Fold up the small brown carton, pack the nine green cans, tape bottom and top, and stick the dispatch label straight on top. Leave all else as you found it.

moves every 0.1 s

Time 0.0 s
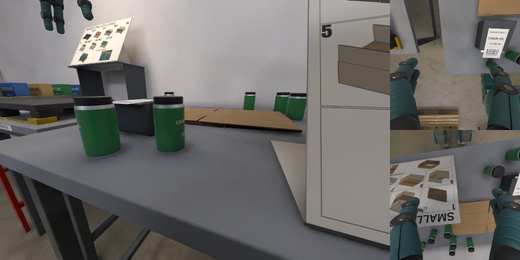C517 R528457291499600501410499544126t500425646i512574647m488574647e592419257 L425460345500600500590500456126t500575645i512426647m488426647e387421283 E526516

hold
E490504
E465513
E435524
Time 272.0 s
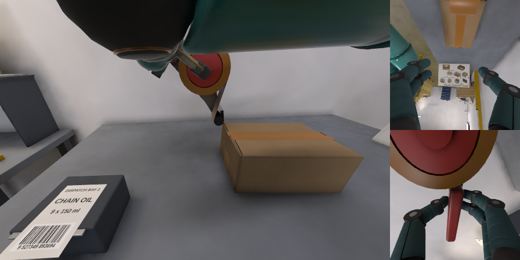C526 R483492333488504599446583490016t500482645i512517647m488514646e563484286 L524466332557582493502507600086t500552645i512449646m488449646e444449285 E500526

hold
R499501499
L500501500
hold
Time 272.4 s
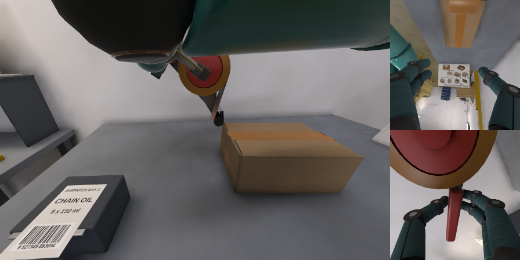C526 R482493332488504599446583490016t500482645i512517646m488514646e563484286 L524467332557582493502507600086t500552645i512449646m488449646e445449285 E500526

R504499500499500500500
R525495500500501506500
R547491500501502513500
R558489500502503516500
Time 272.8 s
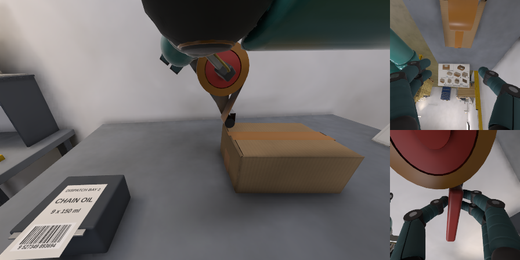C526 R496490332490502599434575492016t500482645i512517646m488514646e573486284 L524467332557582493502507600086t500552645i512449646m488449646e444449285 E500526

R559489500502503517500e555502483
R558489500502503517500e555500479
R557488500502503517500e554499475
R557489499501503517500e552497470
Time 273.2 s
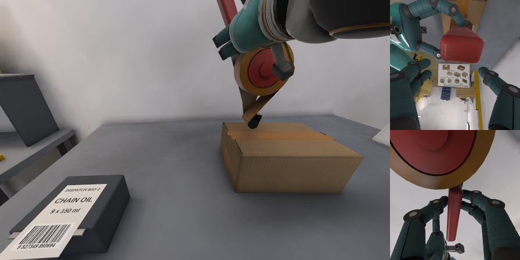C526 R519486332493498600418558496016t500482645i512516646m488513646e597486275 L524467332557582493502507600086t500552645i512449646m488449646e444450286 E500526

R558490499501503516500e550493465
R558493500501502515500e549490460
R558498500501501514500e548486455
R559501500501501514500t500520492i500479491m500484493e544482451
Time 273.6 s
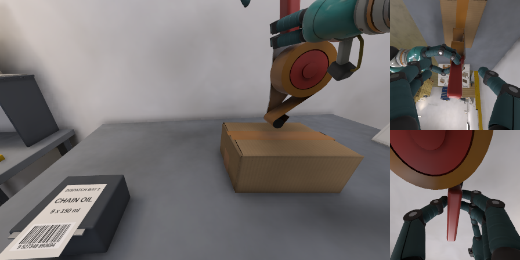C526 R548483332497495600406534499016t500481645i512516646m488513646e619482257 L524467332557582493502507600086t500552645i512449646m488449646e444450286 E500526

R559499500501501514500e538477448
R559500499500500513500e531473447
R559500499500500513500e524470449
R559501500500501514500e517468454
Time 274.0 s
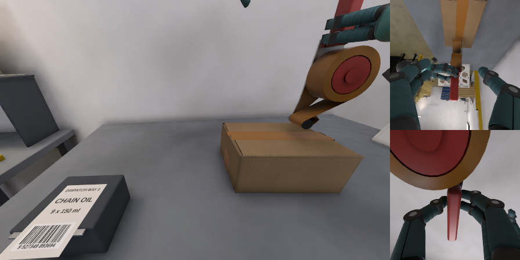C526 R574484331498494600401513499016t500481645i512515646m488513645e633471234 L524467332557582493502507600086t500552645i512449646m488449646e444450286 E500526

R558499500500501515500e512466457
R558505500500501516500e506471465
R557512499500501519500e502476473
R555516499501501522500
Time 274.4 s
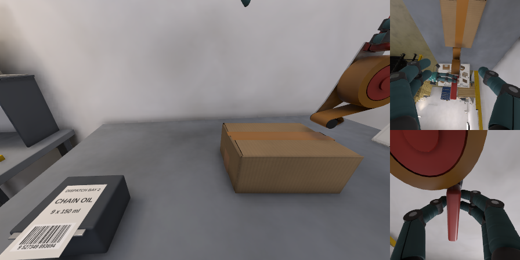C526 R599487331500494600401487499016t500481645i512515646m488513645e636458218 L524467332557582493502507600086t500552645i512449646m488449646e444449285 E500526

R554523500500500524500
R553525500500500525500t500521491i500482492
R553524499501501526500
R553524499501501526500
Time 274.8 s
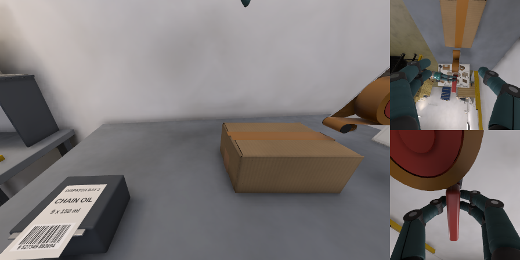C526 R622498331502493600413452499016t500480646i512514645m488513645e637458214 L524467332557582493502507600086t500552645i512449646m488449646e444450285 E500526

R550524499500501524500 L500503500
R536526499500500518500 L504522500500500501500
R520527500500500512500 L507543499500500502500
R512527500500501509500 L509555499500501503500
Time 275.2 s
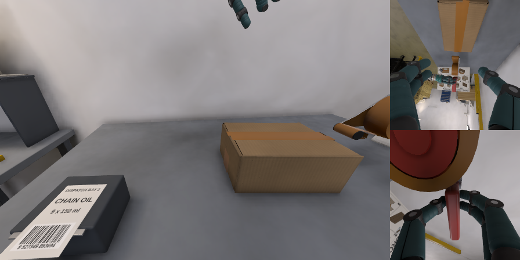C526 R636510331504494600426433499016t500480646i512513645m488513645e638465215 L526479332555583493502507600086t500552645i512449646m488449646e443455286 E500526

R510525500500501507500 L510557500500501503500
R509527500500500506500 L510558499500500503500
R509527500500500506500 L510558498500500503500
R509527499500501507500t500523490i500484493m500485494 L510557499500500503500
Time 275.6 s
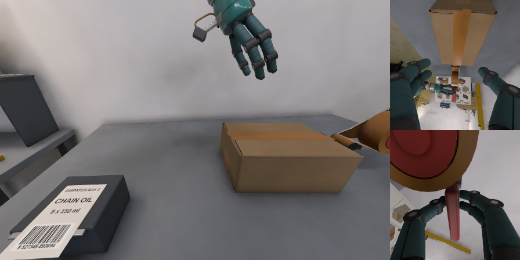C526 R640522331505495600433426499016t500480646i512513645m488513645e638474216 L531505331551585493502507600086t500552645i512449646m488449646e445467287 E500526

R509525499500501507500e498519507 L510553500500500502500
R505516500500500504500 L506533500
L501511500501500501500
R500499499
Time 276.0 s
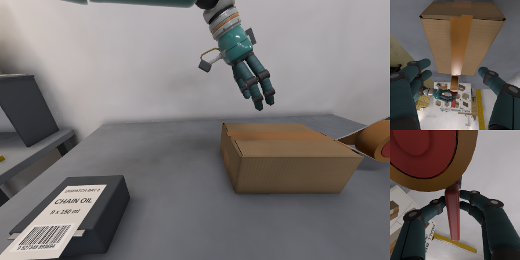C526 R642528331505495600436423499016t500480646i512513645m488513645e637480218 L533517331550587493502507600086t500552645i512449646m488449646e448475287 E500526

R500499499500500501500 L499500499500500500500
L500500499
hold
R499499500
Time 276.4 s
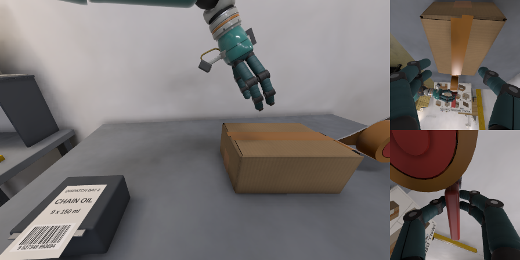C526 R642528330505495600436423499016t500480646i512513645m488513645e637480218 L533517331550586493502507600086t500552645i512449646m488449646e447475287 E500526

hold
L499499500
L499498500
hold
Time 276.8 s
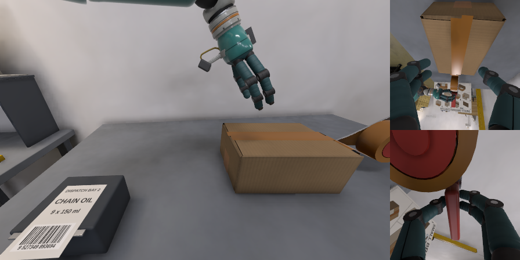C526 R642528330505495600436423499016t500480646i512513645m488513645e637480218 L533517331550586493502507600086t500552645i512449646m488449646e447474287 E500526

Ri500485494
hold
hold
R496498500499502500500 L500513500
R491497500498504499500 L500526500
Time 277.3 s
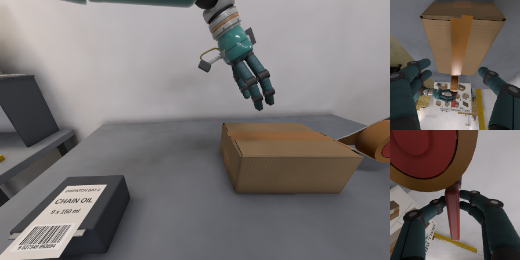C526 R642528330505495600436423499016t500480646i512513645m488513645e637480218 L533517331550586493502507600086t500552645i512449646m488449646e447475287 E500526

R489497500498504499500 L500531499
R490497500499502499500 L499529499
R491498500 L500528500
R492499500 L500526500
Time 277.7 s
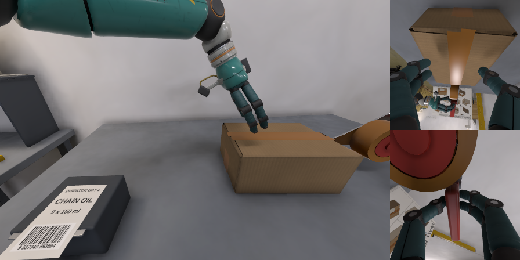C526 R637528330510497599435425504016t500480646i512513645m488513645e637479218 L533532331550586493502507600086t500552645i512449646m488449646e448482286 E500526

R492499500 L500522500
R492500500500500502500 L499517499
R495503500500500507500 L500510499
R499507499500500513500 L500505500
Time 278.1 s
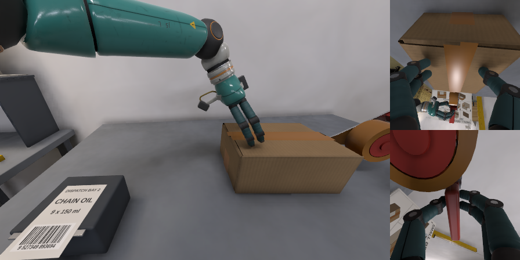C526 R635528331510497599438422504016t500480646i512513645m488513645e637479218 L533539331550586493502507600086t500552645i512449646m488449646e448486285 E500526

R501510499500500516500 L500504500
R500512500500500517500
R500511501500500518500t500524489i500488495 L499505500
R500510501500500517500 L500506500t500501501
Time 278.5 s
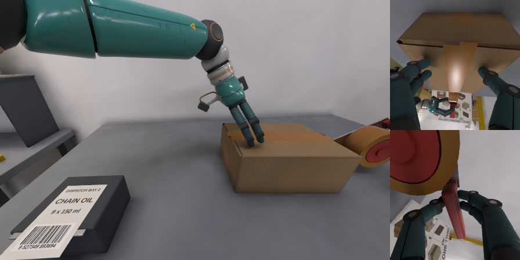C526 R635533330510499599455411504016t500479646i512511645m488514646e637483218 L533539332550586494502506600086t500551645i512449646m488449646e448486285 E500526

R498506500500500512500i500491496
L500506499i500501501
hold
Lt500502500
R496498501 Li500501501
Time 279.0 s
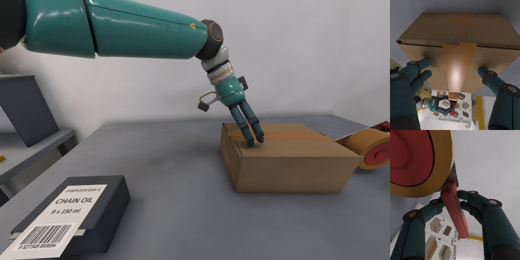C526 R636535330511501599466406504016t500479646i512510644m488515646e637484218 L533539332550586494502506600085t500551646i512448646m488449646e448486285 E500526

R496494501500500502500t500525488i500492497m500482493 L500507499t500503500
R495490501500501502500 L500508499
R495487501500502503500 L500509499i500501501
R496485501 L500510499
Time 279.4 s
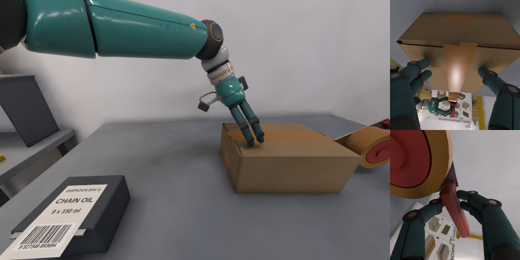C526 R636533330512501599465406505017t500478646i512510644m488515646e637482217 L533539332550586494502506600085t500551645i512449646m488449646e448486285 E500526

R497482502i500494498 Lt500503500
R497481502500500502500 Li500501501
R497487501
Lt500503501i500501501
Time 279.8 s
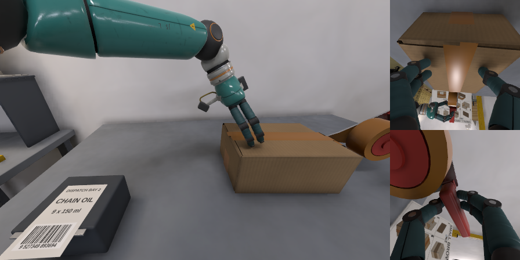C526 R635526330514501599465406505017t500478646i512510644m488515646e638477217 L533539332550586494502506600086t500552645i512449647m488449646e448487285 E500526

hold
hold
R497489502500500500500 Lt500504500
R497480502499501496500 L500511500
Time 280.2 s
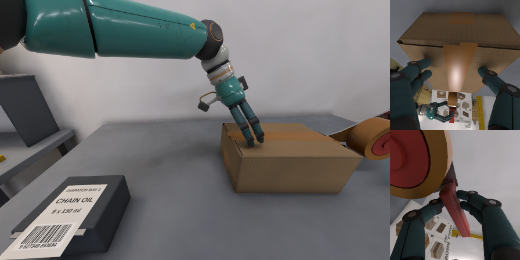C526 R635525330514501599464407506017t500478646i512510644m488515646e638476217 L533539332550586494502506600085t500551646i512449647m488449646e448486285 E500526

R497476502500502494500t500526487i500495498m500482492
R495476501500501493500
R491471501500501486500i500491497
R484468502500500480500
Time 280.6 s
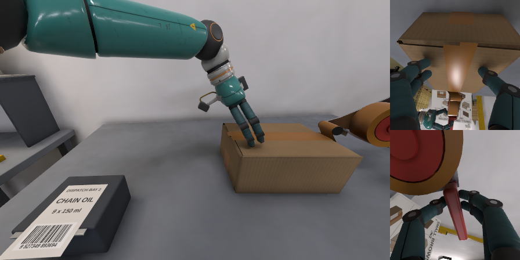C526 R633514330516499599450414507016t500481645i512513646m488516646e638469216 L533539332550586494502506600085t500551646i512449647m488449646e448487285 E500526

R480467502500500478500
R478468502500500478500
R473471502500500479500t500523490i500488496m500480492
R468474502500499480500 Lt500505500
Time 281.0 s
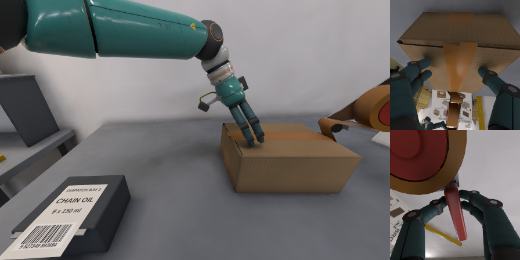C526 R622500331515494599424435507016t500481644i512513646m488516646e637462216 L533539332550586494502506600085t500551646i512449647m488449646e448487285 E500526

R466476502500499480500e499493506
R465477502500500479500
R464482502500500478500
R463485502500499478500
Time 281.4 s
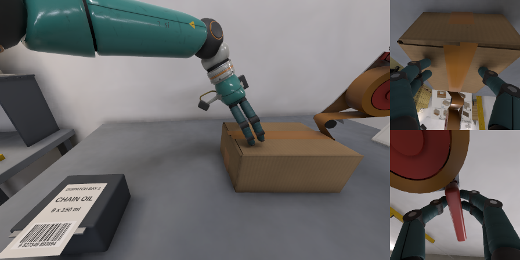C526 R607490331512490599408462507016t500482644i512514647m488516646e637461219 L533538332550586494502506600086t500552646i512449647m488449646e448486286 E500526

R461491502499499477500
R459494502500500476500 Lt500505499
R459496502500500476500
R462497502500499477500t500521490i500486494m500479491e495515521
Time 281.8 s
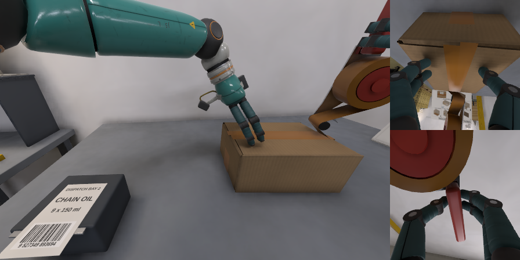C526 R591487331509488599401492508016t500482644i512514647m488516646e636469226 L533539332550586494502506600086t500552645i512449647m488449646e448486286 E500526

R477497501500499485500 Lt500505500
R492499501
hold
Li500500501
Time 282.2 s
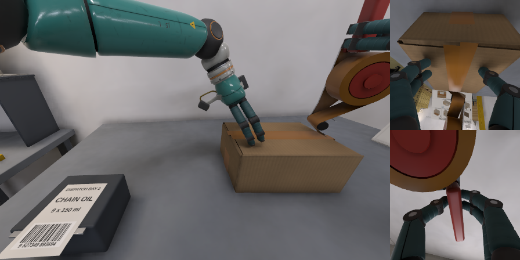C526 R583486331506487599401509507016t500482644i512515647m488516646e635471230 L533539332550586493502506600086t500552645i512449647m488449646e448486286 E500526

hold
hold
R501500502500500499500
R502499503
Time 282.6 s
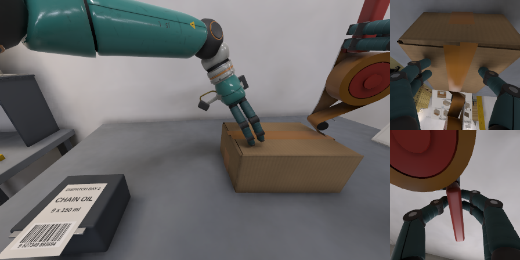C526 R583486331506487599401509507016t500482644i512515647m488516646e635471229 L533539332550586493502506600086t500552645i512449647m488449646e448486286 E500526

hold
hold
Li500499500
Lt500505501
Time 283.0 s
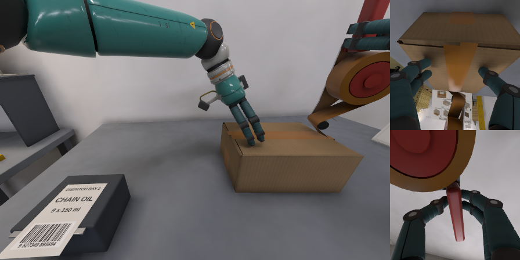C526 R583486332506487599401509507016t500482644i512515647m488516646e635470229 L533539332550586493502506600086t500552645i512449647m488449646e448486286 E500526

R503502501498498501500
R509504500494493502500
R511506499492491502500 L500512500
R508508500494493501500 Lt500506500
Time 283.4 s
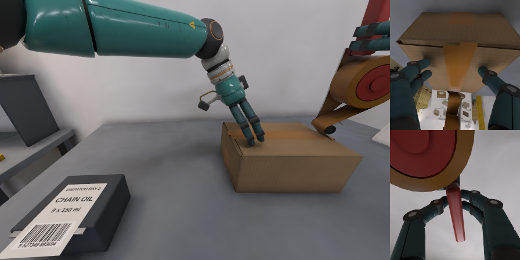C526 R586488331496495600400507497016t500482644i512515647m488516646e636464224 L533539332550586495502505600086t500551646i512449646m488449646e448486286 E500526

R503509501497496500500 Li500500501
R500510502498498498500t500520491i500484493m500479490
R498508501
R499504501500500498500 Lt500506499
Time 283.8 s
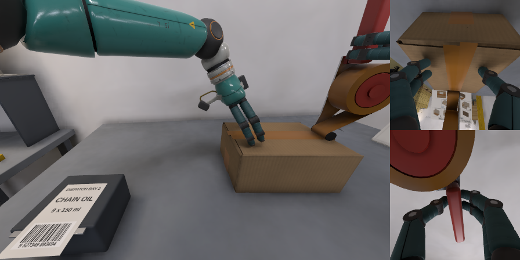C526 R586491331494497600400508494016t500482644i512514647m488516646e636463223 L533539332550586494502506600086t500552646i512449646m488449646e448486286 E500526

hold
hold
R500502502499500500500
R498503502498500500500 Lt500506500
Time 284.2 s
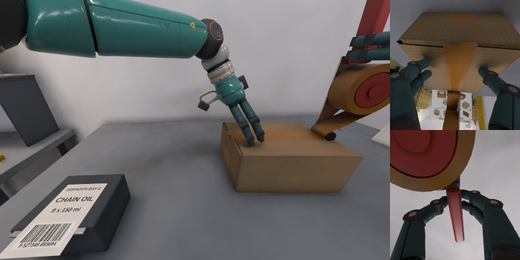C526 R585491331494497600401509494016t500482644i512514647m488516646e636464223 L533539332550586494502506600086t500552645i512449646m488449646e448486286 E500526

hold
R500503501
hold
hold
R490504501498499499500
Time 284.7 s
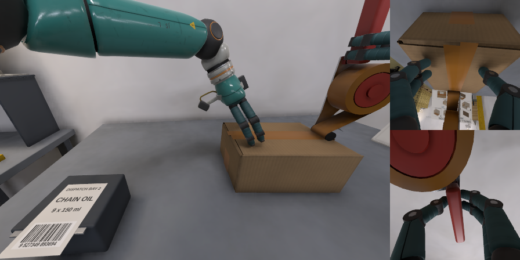C526 R585492331494498600401509494016t500482644i512514646m488516646e636464224 L533539332551586494502506600086t500552645i512449646m488449646e448486286 E500526

R479504500
R473504500 Li500499501
R472504501 L500510500
R474504501t500521491i500486494 L500498500
